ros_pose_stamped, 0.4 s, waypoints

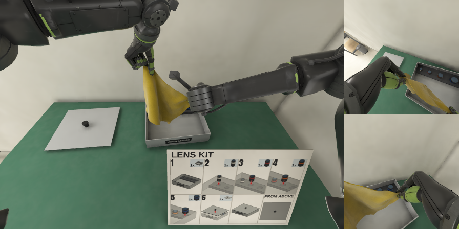R 546 -97 238, 42 24 -88, 75 -64 18, 0, tips 13 41 125, 19 51 126, 6 45 63, -10 43 56, -22 42 51. L 561 64 366, 8 -21 -98, -59 -80 12, 0, tips 12 -39 125, 18 -53 126, 7 -45 63, -10 -43 56, -22 -42 51. Base. Camera 104 -3 620, 68 -2 -73, -3 -100 0
right_pose: {position: {x: 0.5461, y: -0.0965, z: 0.2380}, orientation: {x: -0.871, y: -0.423, z: -0.248, w: 0.019}}
right_gripper: {position: 0.0000}
right_thumb: {thumb_x: 0.0129, thumb_y: 0.0411, thumb_z: 0.1255}
right_index: {index_x: 0.0190, index_y: 0.0512, index_z: 0.1258}
right_middle: {middle_x: 0.0064, middle_y: 0.0452, middle_z: 0.0626}
right_ring: {ring_x: -0.0101, ring_y: 0.0427, ring_z: 0.0558}
right_little: {little_x: -0.0218, little_y: 0.0418, little_z: 0.0510}
left_pose: {position: {x: 0.5609, y: 0.0644, z: 0.3659}, orientation: {x: 0.946, y: -0.305, z: 0.068, w: 0.087}}
left_gripper: {position: 0.0000}
left_thumb: {thumb_x: 0.0124, thumb_y: -0.0395, thumb_z: 0.1253}
left_index: {index_x: 0.0178, index_y: -0.0529, index_z: 0.1262}
left_middle: {middle_x: 0.0067, middle_y: -0.0449, middle_z: 0.0626}
left_ring: {ring_x: -0.0100, ring_y: -0.0432, ring_z: 0.0557}
left_little: {little_x: -0.0217, little_y: -0.0418, little_z: 0.0508}
base: {forward: 0.0000, left: 0.0000, turn_left: 0.000}

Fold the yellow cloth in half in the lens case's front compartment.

right_pose: {position: {x: 0.5500, y: -0.1162, z: 0.2546}, orientation: {x: -0.830, y: -0.521, z: -0.200, w: 0.020}}
right_thumb: {thumb_x: 0.0164, thumb_y: 0.0575, thumb_z: 0.1201}
right_index: {index_x: 0.0195, index_y: 0.0368, index_z: 0.1201}
right_middle: {middle_x: 0.0064, middle_y: 0.0445, middle_z: 0.0632}
right_ring: {ring_x: -0.0102, ring_y: 0.0430, ring_z: 0.0554}
right_little: {little_x: -0.0214, little_y: 0.0418, little_z: 0.0510}
left_pose: {position: {x: 0.5561, y: 0.0685, z: 0.3510}, orientation: {x: 0.905, y: -0.416, z: 0.065, w: 0.065}}
left_thumb: {thumb_x: 0.0165, thumb_y: -0.0538, thumb_z: 0.1209}
left_index: {index_x: 0.0190, index_y: -0.0391, index_z: 0.1216}
left_middle: {middle_x: 0.0067, middle_y: -0.0449, middle_z: 0.0625}
left_ring: {ring_x: -0.0102, ring_y: -0.0435, ring_z: 0.0555}
left_little: {little_x: -0.0213, little_y: -0.0418, little_z: 0.0508}
base: {forward: -0.0001, left: 0.0001, turn_left: 0.000}
